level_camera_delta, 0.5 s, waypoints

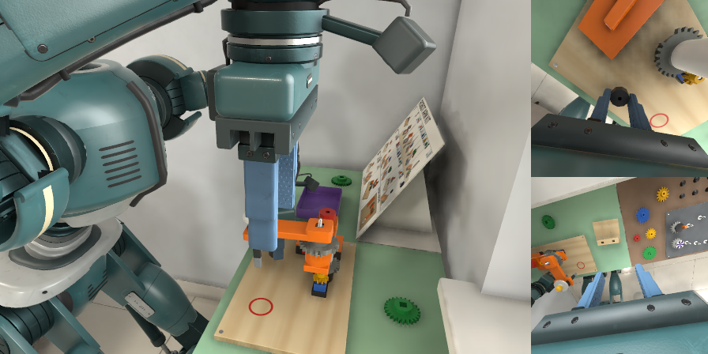R 6 157 269, 0 100 0, -26 0 -96, 54. L 19 479 669, 0 100 0, 26 0 -97, 31. Base. Camera 1253, 0 42 91, 100 0 0

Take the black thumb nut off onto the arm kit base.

R500500500500499500500 L499525499500500500515 B499500500
